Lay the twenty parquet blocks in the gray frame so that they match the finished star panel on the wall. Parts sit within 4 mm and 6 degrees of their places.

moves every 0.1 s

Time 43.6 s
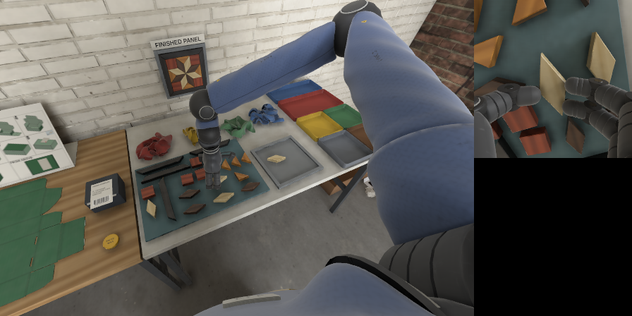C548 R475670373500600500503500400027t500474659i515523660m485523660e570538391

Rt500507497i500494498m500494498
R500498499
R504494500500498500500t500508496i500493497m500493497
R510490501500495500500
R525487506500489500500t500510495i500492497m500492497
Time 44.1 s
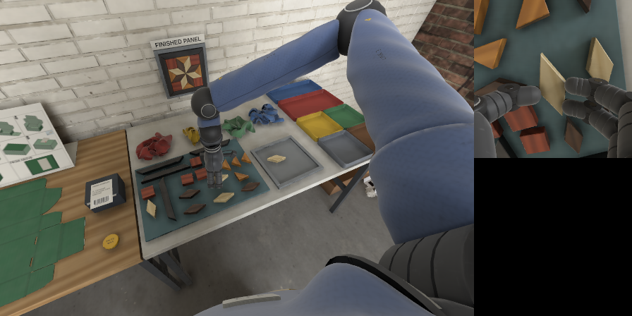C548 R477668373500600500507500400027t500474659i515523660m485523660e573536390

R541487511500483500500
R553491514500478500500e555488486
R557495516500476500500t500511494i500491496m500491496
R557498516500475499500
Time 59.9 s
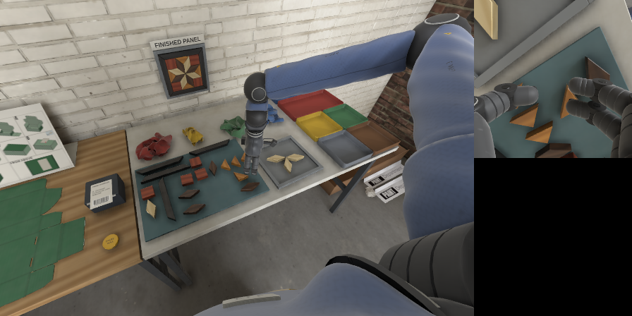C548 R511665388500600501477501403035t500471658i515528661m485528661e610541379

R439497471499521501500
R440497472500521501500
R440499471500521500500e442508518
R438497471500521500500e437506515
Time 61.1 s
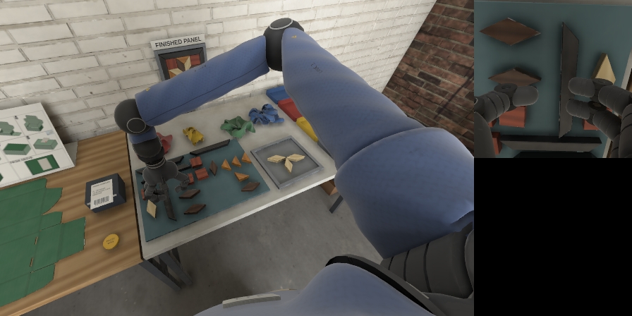C548 R431665351501600500407501463035t500471658i515528661m485528661e524543389

R454505480500516501500e452494488
R465511484500512501500
R478514490500508501500
R490513496500504501500
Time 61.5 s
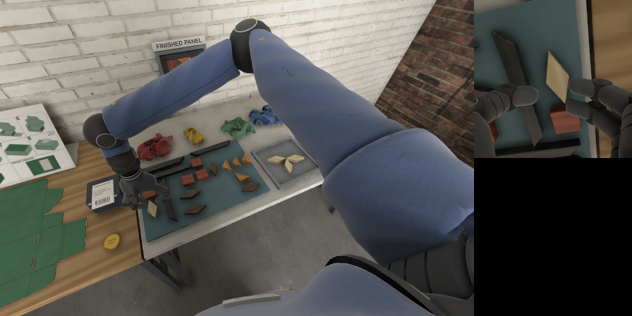C548 R416671345501600500402501482035t500471658i515528661m485528661e507546385

R497508498
R499504499
hold
hold
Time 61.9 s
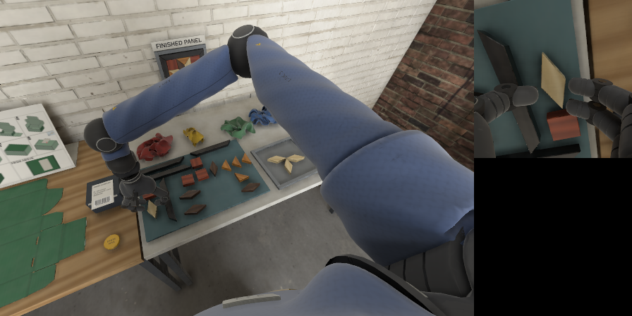C548 R415674344500600500401500483035t500471658i515528661m485528661e506548384

R500504499
R499509499
R499510499
R499508498
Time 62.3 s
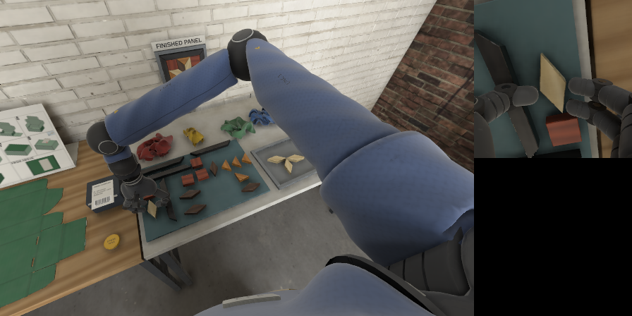C548 R414677344500600500401500483035t500471658i515528661m485528661e506551384

R500504498
R500501499
hold
Rt500504500i500495499m500495499
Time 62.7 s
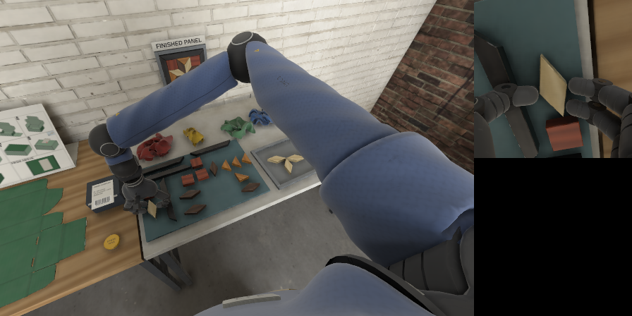C548 R415678344500600500401500483035t500471658i515528661m485528661e506552384

Rt500505500i500494499m500494499
hold
Rt500503500i500495500m500495500
Rt500501498i500498499m500498499
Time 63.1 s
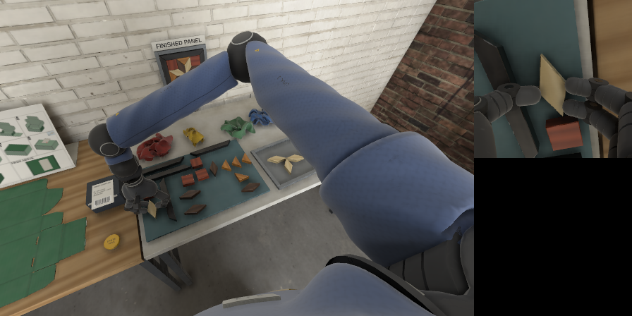C548 R414678344500600500401500483027t500474659i515523660m485523660e506552384

Rt500502498
Rt500504497i500496498m500496498
R500496499t500505498
R500492499t500506498i500495499
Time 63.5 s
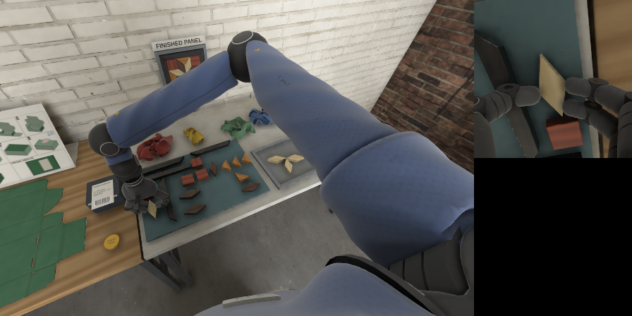C548 R415677344500600500401500483027t500473658i515523660m485523660e506552384

R500487499m500496499
R500485499t500507497i500494498m500495498
R499487499t500507497m500494498
R499490500
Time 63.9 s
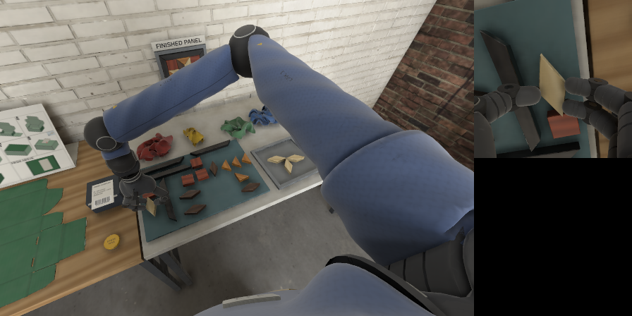C548 R415672344500600500401499483027t500474659i515523660m485523660e507548385

R499494500t500508497i500493497m500493498
Rt500509496i500492497
hold
Rt500510495i500491496m500492497
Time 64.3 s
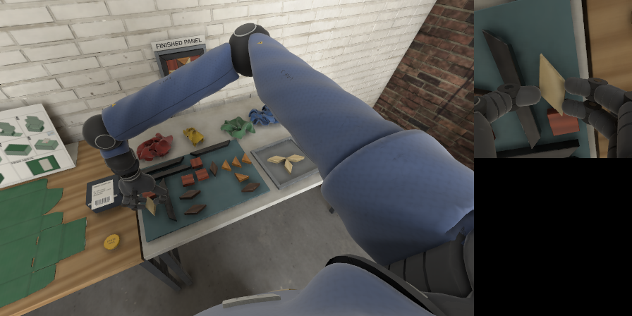C548 R415671345500600500401500483027t500474659i515523661m485523660e507548385

R500498499
R504495501t500511494m500491496e504494501
R511491504501501500500
R525488512500503500500t500512494i500490495
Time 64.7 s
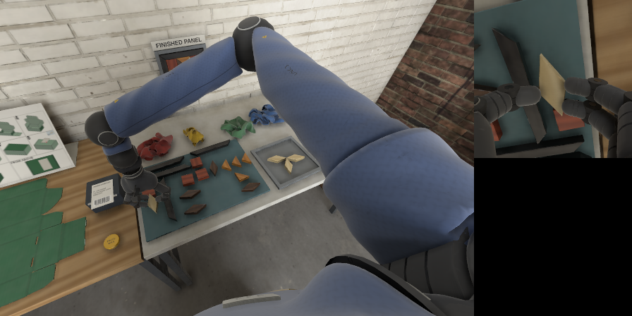C548 R418668346500600500401500484027t500474659i515523661m485523660e509544385

R539487519500504500500
R550490526500505500500t500513494i500489495m500490496e554493512
R554494529500505500500e561494511
R555497531499505499500t500514493i500488495m500489495e561496508
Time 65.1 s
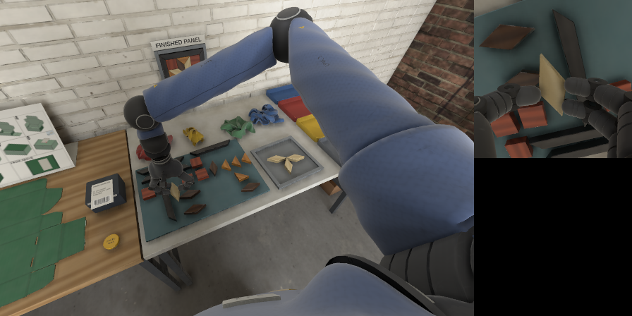C548 R440665359499600500400499491026t500474659i515523661m485523661e532541391

R555498531499505499500e561497505
R556498531500506499500t500515492i500487494m500488495e562497502
R557499531500506499500e563498499
R558499530500505499500t500516491m500487494e563498496
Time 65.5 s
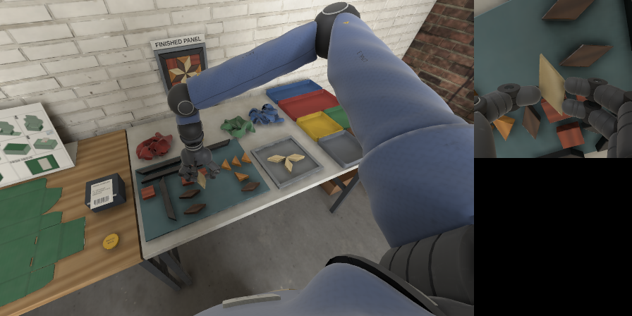C548 R465664373499600500400499500026t500474659i515523661m485522661e559539392

R557498531500505500500e564498493
R557499529500505499500e560501491
R557499529501506499500e558500488
R555499530501506499500e557500485
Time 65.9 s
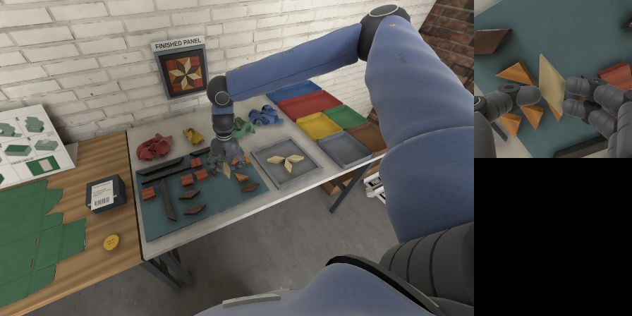C548 R489666386499600500400499508026t500474659i515523661m485522661e586539388

R555500530500505499500e552501484
R555499530500505499500e552501482
R555499531501505500500e550500480
R557500530501505499500e547502479
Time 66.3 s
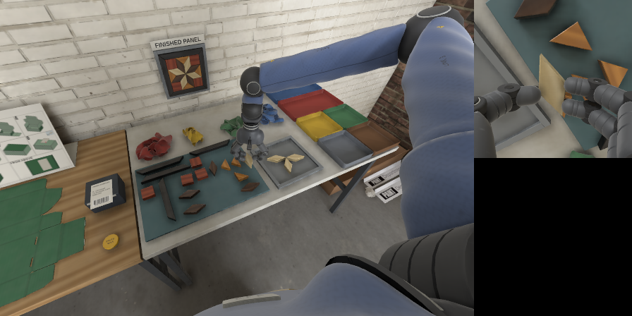C548 R514665400499600500401499515026t500474659i515523661m485522661e609538380

R555496530500506499500e540500480
R556496531500506499500e539502479
R557497531501505499500e536502479
R555501529501505499500e533505480
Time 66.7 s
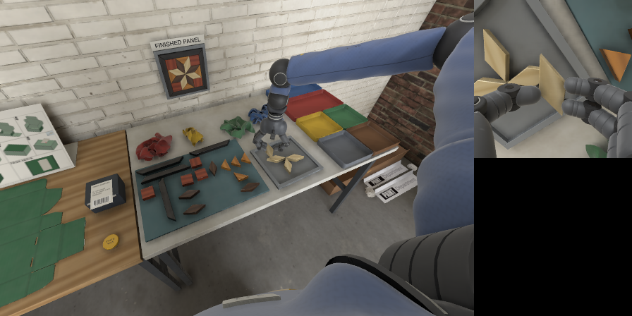C548 R538665415500600500403500523026t500474659i515523661m485522661e626538370

R551504527501505499500e526504483
R542508522500504499500
R530512516500503499500
R517512509501502499500
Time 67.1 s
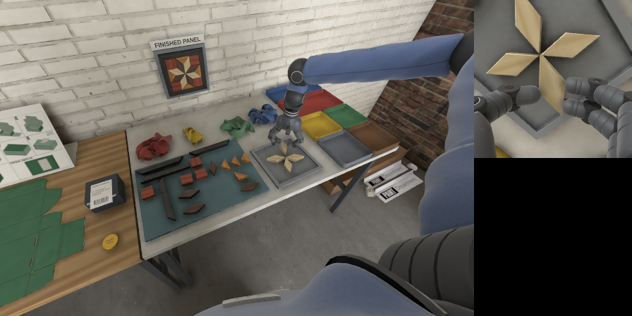C548 R555669424500600499404500529026t500474659i515523661m485522661e634540365

R508510504
R502505500
R499501499
hold
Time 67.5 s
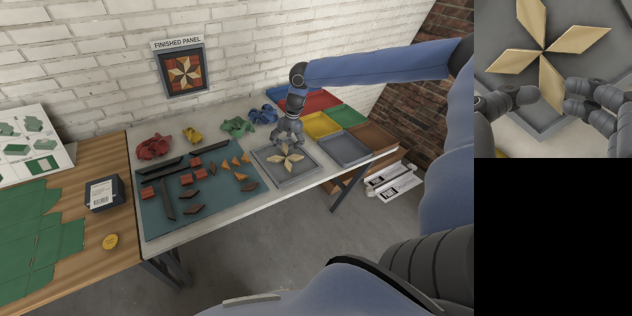C548 R556672425500600500404500529026t500474659i515523661m485522661e635542365

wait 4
R499498499
hold
hold
R498505499
R497512500
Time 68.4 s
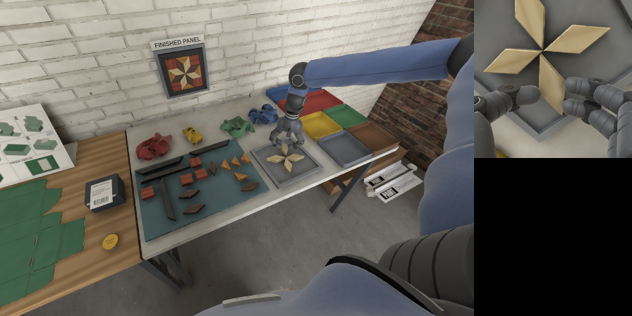C548 R556673425500600500404500529026t500474659i515523661m485522661e634543365

R498512499
R499508499
R499504499
R499502498e499502501
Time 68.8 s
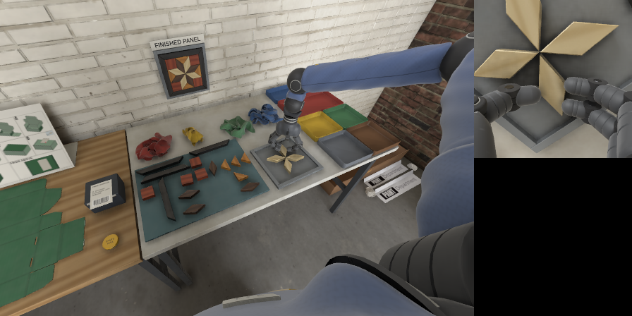C548 R555678425501600500404500529026t500474659i515523661m485522661e633545366

R499500498500500501500e498501501
Re500502500
R500500499
hold
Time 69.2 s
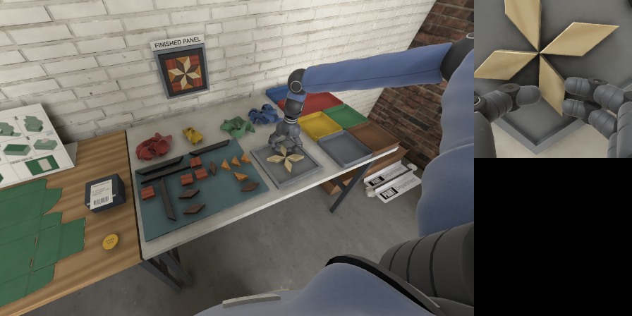C548 R555678425500600500404500529026t500474659i515523661m485522660e633545366

hold
Rt500509496i500493497m500493498
Rt500501500i500499500m500499500
Rt500498500i500502500m500501500
Rt500497500i500503500m500503500
Rt500495500i500505500m500505500
R499499498
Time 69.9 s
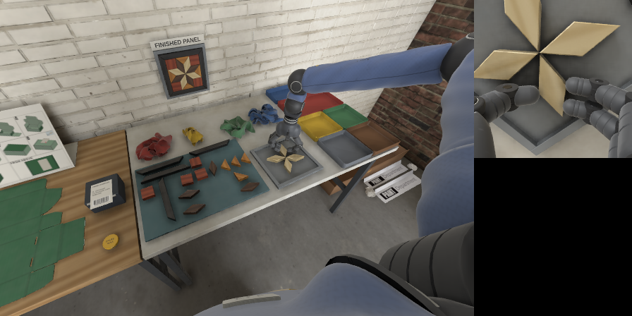C548 R556679425500600500404500529031t500471659i515525661m485525661e633545366

Rt500498500m500503500
Rt500501500
hold
Rt500502499i500500499
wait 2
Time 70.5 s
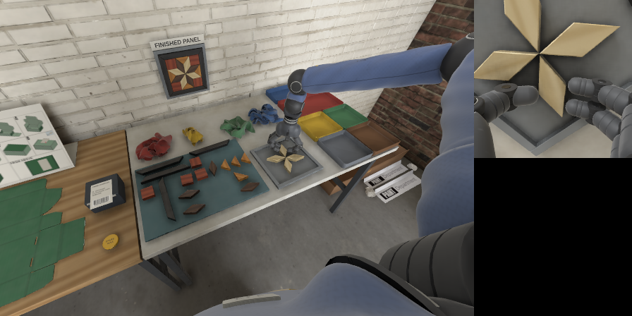C548 R555678425500600500404500529034t500471658i515527660m485528661e633545366

R500488499
R499477498
R496469495500501500500e503488497
R492470489500503499500e502488498
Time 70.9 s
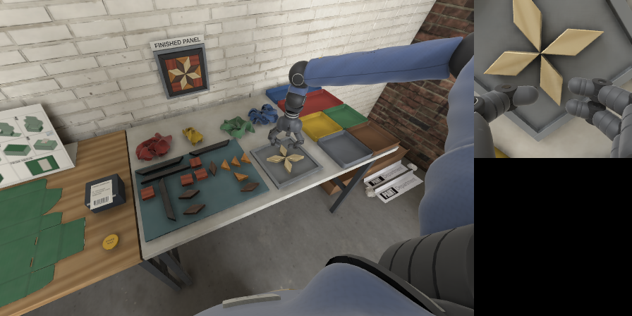C548 R554669423499600500405499530034t500471658i515527660m485528661e635542365

R482478477500505499500e501492499
R474488465500507500500e496498502
R467494458500509500500e495501504
R462497453499511500500e490502508
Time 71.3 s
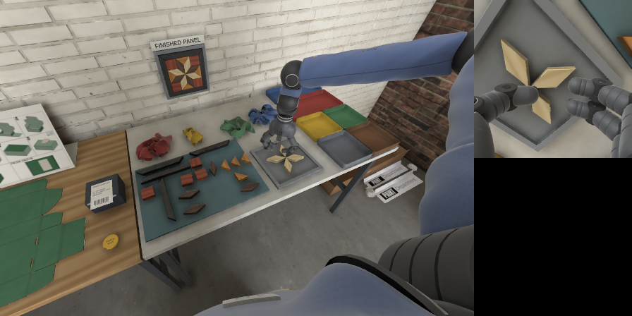C548 R543665408500600501409499541034t500471658i515527660m485528661e634539365

R461499451499511500500e485503511
R460498450499511500500e481503513
R462497451499511500500e482502513
R463498452499510500500e477504515
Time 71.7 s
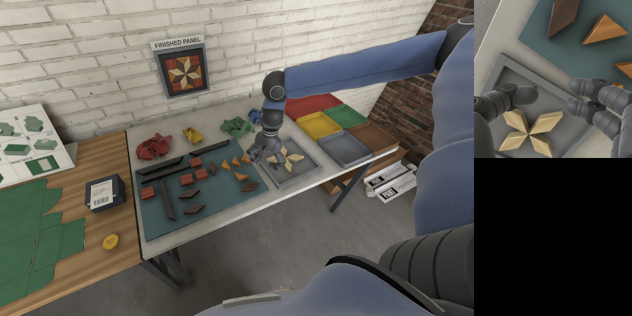C548 R526664387500600501417500556034t500471658i515527660m485528661e626540371

R464500455499510500500e475504516
R465505457499510501500e472506516
R472510465500508501500e476511513
R479513474500506500500e481512511
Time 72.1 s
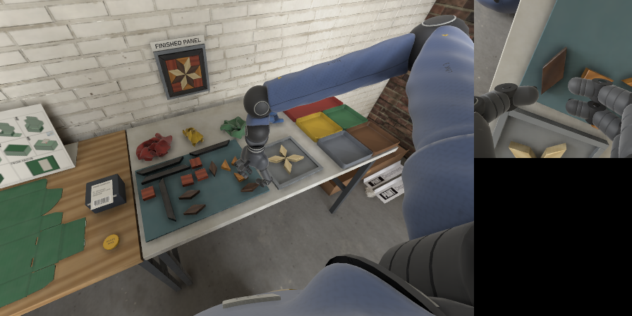C548 R513668371500600501426499567034t500471658i515527660m485528661e614542378

R487514483499504500500
R494511492
R498507497
R499504498
